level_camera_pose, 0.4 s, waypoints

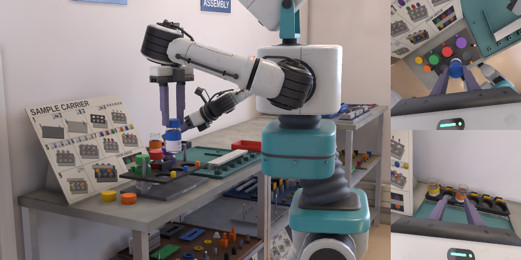R -101 345 1872, -79 50 36, 42 1 91, 51. L -71 237 1525, 0 100 0, 79 0 61, 42. Base. Camera 446, 0 17 99, 100 2 0
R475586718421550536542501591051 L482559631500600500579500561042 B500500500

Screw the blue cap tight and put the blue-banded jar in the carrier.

R470591725425550543550500586051 L483563629500600500504500600032
